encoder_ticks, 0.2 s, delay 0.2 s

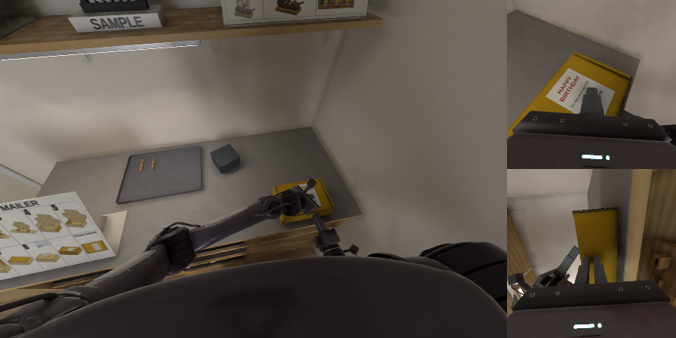R joints -25 46 -55 85 69 16 -38, 328 -309 855, 99 4 -11, -11 0 -99, 8. L joints 32 -6 -78 68 -12 -32 -143, 405 -306 889, 33 -67 -66, -90 -45 0, 0. Torso joints 849. Base. Head -9 54. Camera 124 -13 1550, 57 -9 -81, -15 -99 0
1763,2576,1419,3018,2832,2235,1614,8,2411,1974,1157,2819,1907,1680,426,0,849,0,0,2048,1950,2667

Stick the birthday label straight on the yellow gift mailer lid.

1763,2576,1419,3018,2832,2234,1614,9,2405,1978,1148,2824,1913,1671,428,0,849,0,0,2048,1950,2667
